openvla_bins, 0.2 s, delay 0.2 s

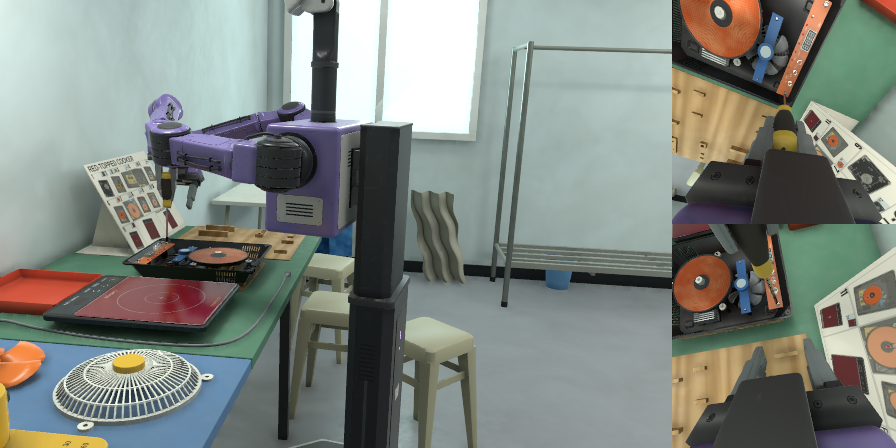R -480 -62 1875, -10 92 -38, -99 -6 10, 54. L -481 -110 1745, -5 97 22, -99 -2 -13, 29. Base. Camera 510, 4 -97 -22

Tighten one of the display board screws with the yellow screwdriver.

128 128 128 128 128 128 147 128 126 128 130 68 115 0 128 128 128
